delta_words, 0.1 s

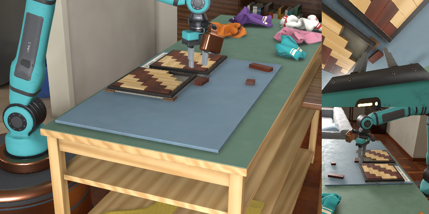R 127 541 1738, 0 100 0, 89 0 47, 45. Camera 612, 0 38 93, 100 1 0

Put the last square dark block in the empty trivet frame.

R right 58 down 1 near 18 cw 14
